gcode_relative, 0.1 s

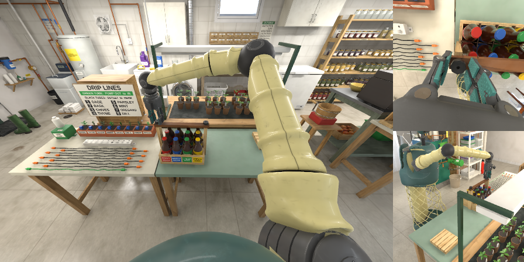R 823 -115 1076, 0 0 -100, -66 -75 0, 40. Base. Camera 127 -38 1515, 70 -34 -62, -44 -90 0

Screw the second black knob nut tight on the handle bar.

G91 G1 X0.5 Y-0.8 Z0.5 A0.0 B0.0 C11.5 S39.9
